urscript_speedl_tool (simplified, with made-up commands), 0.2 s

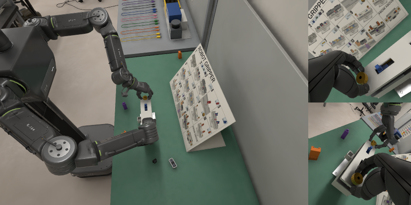R -84 786 366, 0 100 -2, -11 2 99, 27, tips 12 20 104, 20 59 105, 5 59 104, -8 35 49, -18 33 45. L -102 786 564, -1 100 -1, -99 -1 -11, 28, tips 12 -19 104, 20 -60 105, 6 -59 105, -8 -34 54, -18 -33 49. Base. Camera 912, -5 83 56, 100 7 0

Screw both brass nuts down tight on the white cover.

right: speedl(in_tool([-0.001, 0.001, -0.004, -0.02, 0.00, -0.08]), a=5)
right: rq_move(171)
right: set_thumb([0.000, 0.000, 0.000])
right: set_index([0.000, 0.000, 0.000])
right: set_middle([0.000, 0.000, 0.000])
right: set_ring([0.000, -0.001, 0.008])
right: set_little([0.000, 0.000, 0.000])
left: speedl(in_tool([0.004, 0.000, -0.002, 0.01, 0.02, -0.07]), a=5)
left: rq_move(168)
left: set_thumb([0.005, -0.001, 0.005])
left: set_index([0.000, 0.000, 0.000])
left: set_middle([0.000, 0.000, 0.000])
left: set_ring([0.000, 0.000, 0.006])
left: set_little([-0.001, -0.001, 0.006])
set_base([0.000, 0.000, 0.00])
